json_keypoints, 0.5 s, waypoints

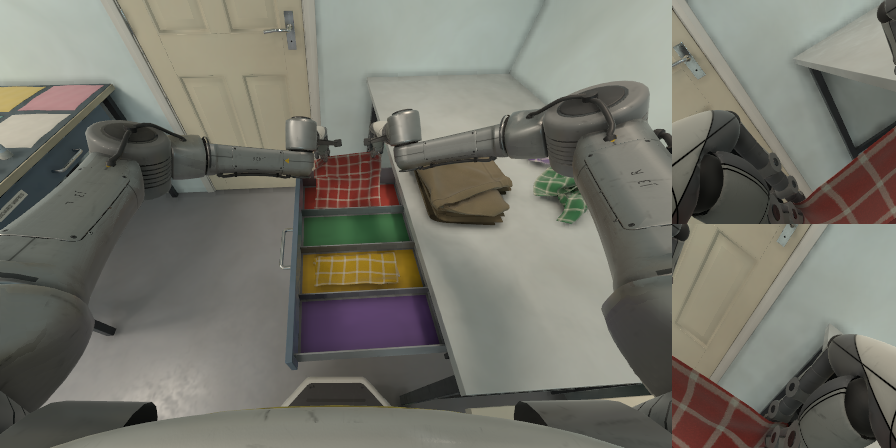R 844 -127 860, 21 5 -98, 97 15 22, 0, tips 17 43 134, 27 54 136, 6 54 137, -12 51 131. L 833 36 853, 21 -14 -97, -98 3 -21, 0, tips 17 -42 135, 25 -54 136, 6 -53 136, -11 -51 132. Base. Head 0 52. Camera 133 -1 1375, 62 0 -79, 0 -100 0
{"right": {"points": [818.2, -132.8, 977.3, 834.1, -128.8, 858.0, 853.4, -125.9, 862.4], "thumb": [17.3, 43.1, 134.4], "index": [27.1, 54.1, 135.7], "middle": [5.7, 53.6, 136.7], "ring": [-11.7, 51.0, 130.9]}, "left": {"points": [808.1, 52.7, 969.0, 823.3, 35.9, 850.7, 842.8, 35.3, 855.0], "thumb": [16.9, -41.6, 135.4], "index": [25.3, -54.1, 135.7], "middle": [6.2, -53.0, 135.8], "ring": [-11.2, -51.3, 131.5]}, "base": [0.0, 0.0, 0.000], "head": [-0.002, 0.900]}

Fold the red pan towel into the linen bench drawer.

{"right": {"points": [841.1, -132.5, 954.5, 860.7, -127.9, 835.8, 879.9, -125.0, 840.8], "thumb": [19.5, 64.8, 125.5], "index": [21.9, 40.7, 129.9], "middle": [5.7, 44.3, 132.2], "ring": [-11.7, 51.9, 130.9]}, "left": {"points": [830.3, 53.4, 947.4, 848.6, 36.8, 829.5, 868.0, 36.2, 834.3], "thumb": [19.7, -64.0, 126.8], "index": [22.5, -41.9, 131.0], "middle": [5.8, -46.1, 132.2], "ring": [-11.2, -51.5, 131.5]}}
